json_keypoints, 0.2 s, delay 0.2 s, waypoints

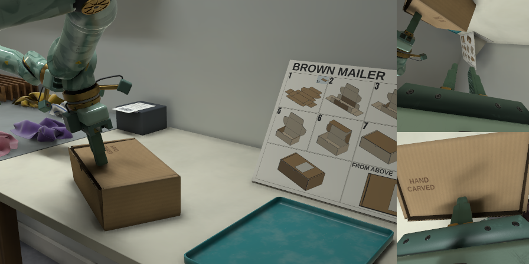R 474 -2 874, 21 2 -98, 9 -100 0, 0. L 541 247 961, 54 -81 -21, 81 57 -15, 24. Base. Camera 219 -890 1196, 46 84 -28, 88 -47 0
{"right": {"points": [448.8, -4.6, 991.1, 473.2, 7.6, 873.8, 475.0, -12.4, 873.8]}, "left": {"points": [476.7, 344.8, 986.0, 559.3, 259.7, 957.6, 523.7, 234.4, 964.0]}, "base": [0.0, 0.0, 0.000]}

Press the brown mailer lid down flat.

{"right": {"points": [448.8, -5.1, 990.8, 473.7, 7.6, 873.7, 475.5, -12.3, 873.7]}, "left": {"points": [490.8, 345.8, 962.5, 586.1, 278.5, 926.7, 554.1, 248.2, 925.7]}, "base": [0.0, -0.6, -0.001]}
